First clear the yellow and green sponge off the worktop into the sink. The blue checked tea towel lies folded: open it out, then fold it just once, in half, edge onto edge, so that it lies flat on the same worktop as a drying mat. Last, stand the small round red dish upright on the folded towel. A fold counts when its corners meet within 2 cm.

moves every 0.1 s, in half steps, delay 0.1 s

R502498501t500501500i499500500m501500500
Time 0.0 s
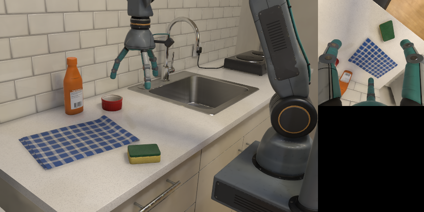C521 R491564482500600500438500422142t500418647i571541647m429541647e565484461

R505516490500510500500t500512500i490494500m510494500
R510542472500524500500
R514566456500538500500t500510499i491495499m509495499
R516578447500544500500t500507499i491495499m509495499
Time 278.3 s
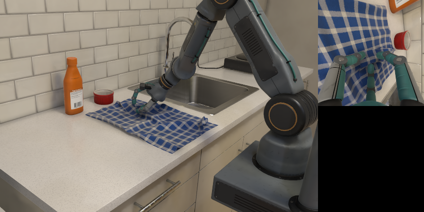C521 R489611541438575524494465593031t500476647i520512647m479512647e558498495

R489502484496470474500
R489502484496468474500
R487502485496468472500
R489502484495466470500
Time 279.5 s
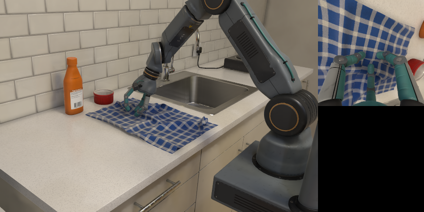C521 R485613535462593500448479583031t500476647i520512647m479512647e552502496

R501530502
R502526501
R502516499
hold
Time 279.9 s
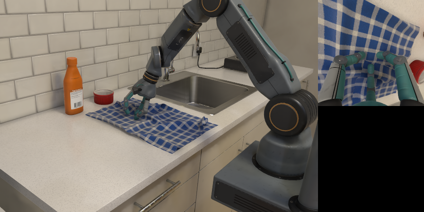C521 R485617535462593500448479583031t500477647i520512647m480512647e551505497

Rt500499500
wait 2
Rt500495501i502501500m495501501
R497504503t500491501i505502499m492502500
R497504505t500490501m491503500
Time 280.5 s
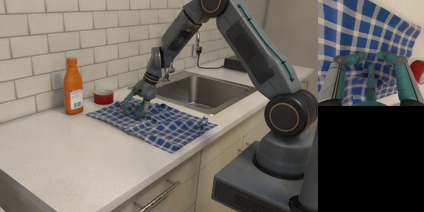C521 R485618535462593500448479583031t500477646i521513647m480512646e551505497

R496504507t500488502i505502500m490504501
R498504507t500488502i503502501m490505502
R497502505t500486502i504503501m488506502
R497504505t500486502i503502500m489506502
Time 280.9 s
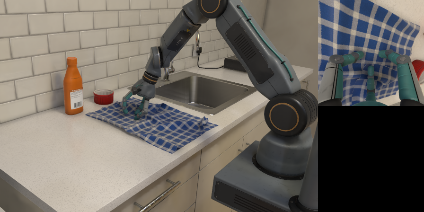C521 R484617537462593500448479583043t500471645i526515647m474514645e550505498

R497504505t500484502i505503500m487507502
R497504505498500501500t500485502m488506502
R497504505t500484501i505503500m486508501
R497506505t500485501m487507501
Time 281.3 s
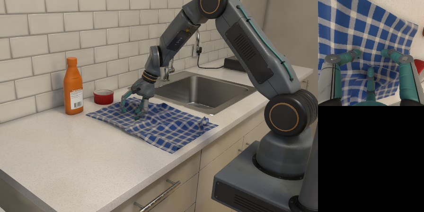C521 R484617538462593499448480583058t500462646i532518647m467518646e550506499

R497506505t500484501i504502500m486508501
R497506505
R498506507t500485501i504502500m486508501
R499506504
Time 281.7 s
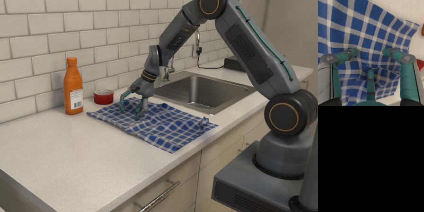C521 R483617539462593499448480583069t500456646i535520647m462522646e550506499

R499506504t500485501i505503500m487508500
R499506504m488507500
R497506505t500485500i505503500m487507500
R497508505
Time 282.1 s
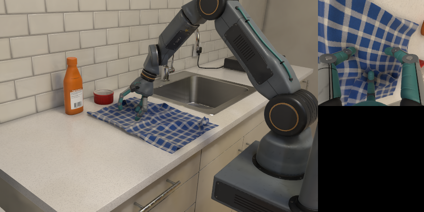C521 R482616540463593499448480583081t500451647i540523647m456526646e550507499

R497508505t500484499i504503500m488506499
R497506505m488507499
R498506507t500485499i504503500m486509499
R497506505
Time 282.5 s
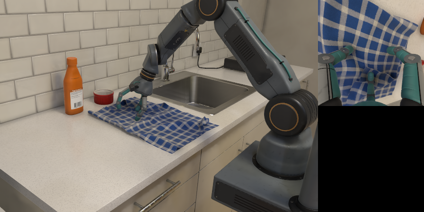C521 R482616541463593499448480583092t500444646i544526647m451528646e549507500

R497506505t500486498i505502499m489506499
R497506505t500488499i504502500
R497506505t500488499i505502500m491505499
R497506505498500501500
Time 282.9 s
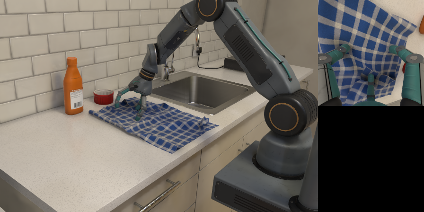C521 R481616542463593499448480583104t500437646i548528647m446530646e549508500

R497506505t500490499i504502499m491506499
R497506505i503502500
R498506507t500491499i504503500m490507499
R498506507
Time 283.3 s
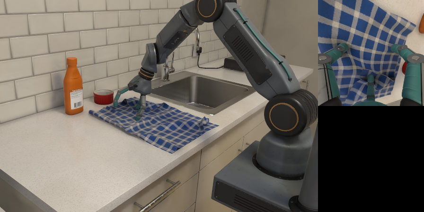C521 R480616543463593499448481583112t500433646i553530647m444531646e549509501

R498506507t500491499i504503500m490507499
R497504505t500493500i503502500
R497504505t500492500i505502500m491504500
R497504505t500494500
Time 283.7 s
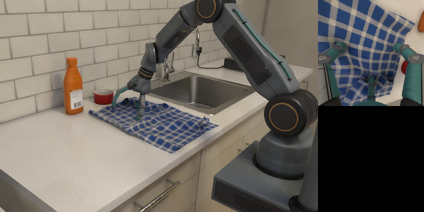C521 R480616544463593499448481584125t500427646i557533647m437538646e548509501

R497504505t500493499i505502500m494502499
R497506505t500495499i503502500m496501499
R497504505t500494499i504503500m495501499
R499500504m497501500
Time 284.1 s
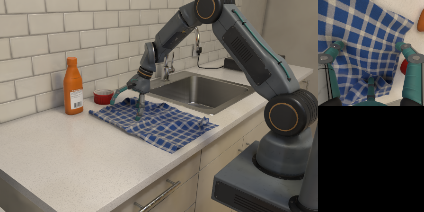C521 R479615545463593498448481584135t500423646i562535647m432539646e548510502

R499494502t500496499i503502500
R501482502m498500500
R500466500t500501500i499499500m500499500
R502450499t500509502i493496502m509495503
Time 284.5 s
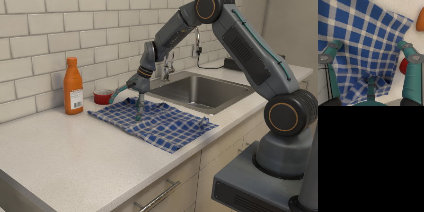C521 R479613545463593498448481583141t500420646i565538647m430540646e549509502

R502444499t500515504i485492503m517491505
R502458499t500504501i498499500m504498501
Rt500505501i494497501m507496502
R502492499t500494498i510505497m494504497
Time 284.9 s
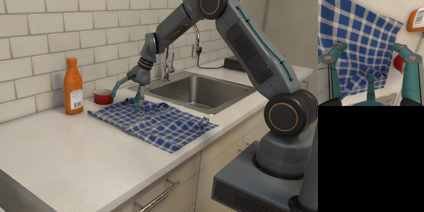C521 R479606545463593499448480583120t500430648i557533649m440534649e551506500

Ri508504498
hold
hold
R503498503507486494500t500516500i490495500m509494500
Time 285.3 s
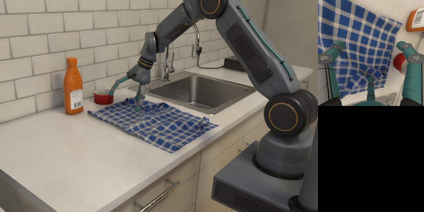C521 R479606545463593498448481583133t500425647i564537647m435538647e551506500

R504498505511472488500t500516500m510494500
R504498507516462483500t500511500i490494500m510494500
R504500507517460480500t500503500i491494500m510494500
R505500509517460480500t500502500i490494500m510494500
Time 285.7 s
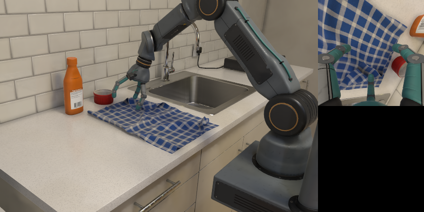C521 R480606546471596499432480571105t500440647i552530647m447530647e549508500

R507500508517460480500t500503500i490494500m510494500
R507500508517460480500t500506500i490494500m510494500
R507498508517458480500t500508500i490494500m510494500
R507498508518458482500t500509500i490494500m510494500
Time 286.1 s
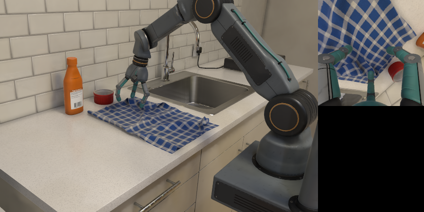C521 R481606548480598503417482553085t500445647i542524647m458524647e547509500

R507498508518460482500t500508500i489494500m511494500
R506500507517460480500t500511500i489494500m511494500
R504500507517460480500t500512500i495497500m509495500
R506500507517460480500t500512500i495497500m505497500
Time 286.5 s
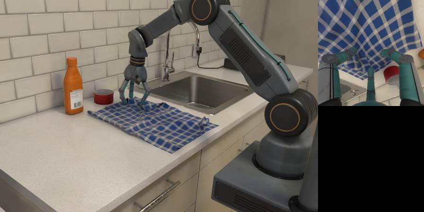C521 R482606549490599509405488530058t500457647i529517647m471517647e544511499

R507500508518460482500t500512500i497498500m503498500
R506498507518458482500t500503499i493496498m506497498
R506500507517458480500t500505500i498499500m501500500
R508500506519458480500t500505498i495497498m505497498
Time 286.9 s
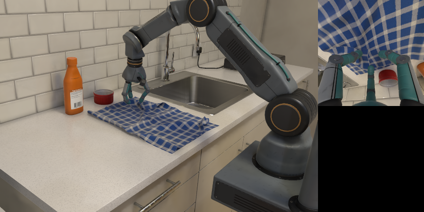C521 R483607551498598517400497505042t500468647i524514646m476514646e542512497

R508500506519460480500t500503500i502501501m498501501
R508498506518460482500
R507498508518460482500
R507500508517460480500i501501500
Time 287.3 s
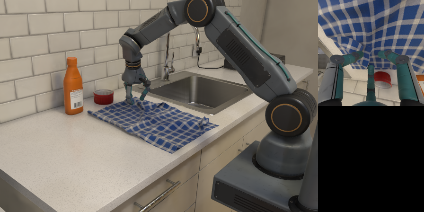C521 R484607553504596529403511478041t500471646i525514647m475514647e540512494

R506500507517460480500
R508500506517460480500
R509500508518458482500
R509500508518458482500
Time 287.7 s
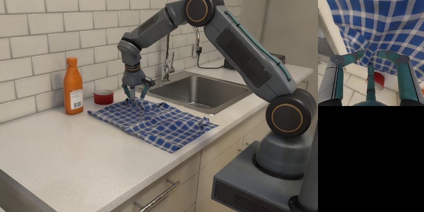C521 R485607554507592538411523460042t500471646i525515647m475514647e539511492

R508500506518458482500
R508500506517460480500
R508500506517460480500
R509500508517460480500
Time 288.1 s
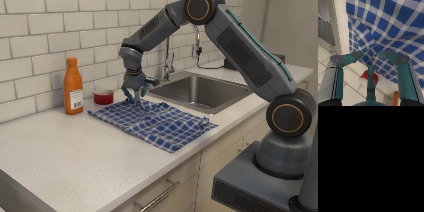C521 R486607556506587549427537442042t500471646i525515647m475514647e539510490

R509500508518458482500
R511500507518458482500
R510500505518460482500
R508502506518460482500
